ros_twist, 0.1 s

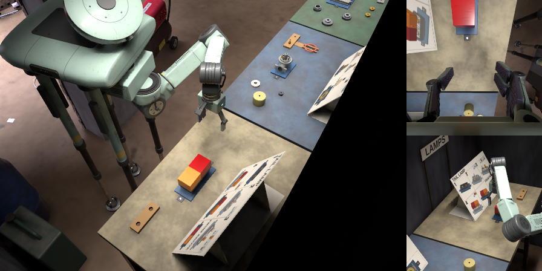R 520 -40 180, 0 0 -100, -97 23 0, 85. Base. Camera 827 -793 1180, -25 55 -80, 93 37 -4

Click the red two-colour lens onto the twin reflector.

finished: true
